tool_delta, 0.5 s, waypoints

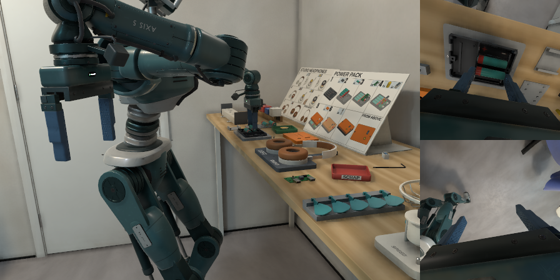R -202 124 515, 0 100 0, -27 0 -96, 110. L 178 304 1459, 0 100 0, -17 0 99, 64. Base. Camera 1200, -1 24 97, 100 4 0

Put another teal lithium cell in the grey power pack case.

L500500507500500499490 B500500500
